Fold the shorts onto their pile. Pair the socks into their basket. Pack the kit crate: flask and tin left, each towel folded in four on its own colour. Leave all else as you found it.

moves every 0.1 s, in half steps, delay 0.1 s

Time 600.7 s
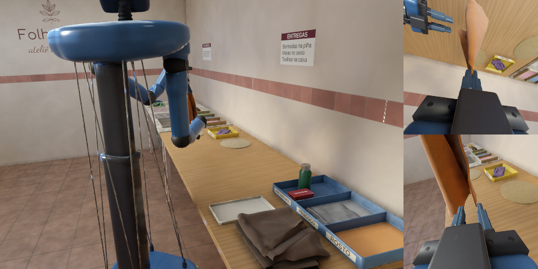C516 R485624726489536592599498513029e469605595 L476569750543589517463500593003e413566689

hold
hold
hold
hold
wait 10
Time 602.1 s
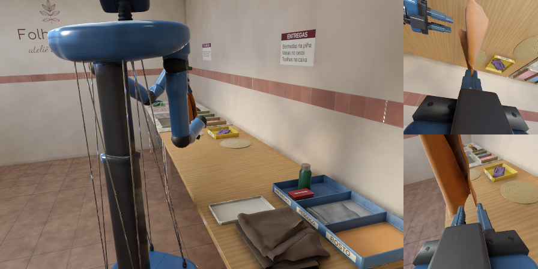C516 R485624726489536592599498513029e469605595 L476569750543589517463500593003e413566689

hold
hold
hold
hold
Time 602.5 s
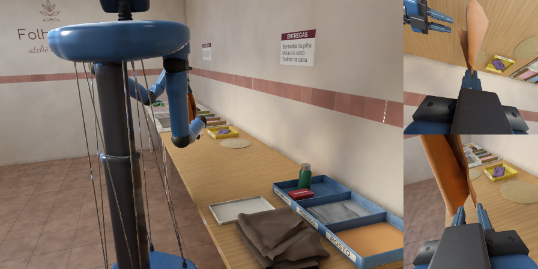C516 R485624726489536592599498513029e469605595 L476569750543589517463500593003e413566689

hold
hold
hold
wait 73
R502502504500500500505
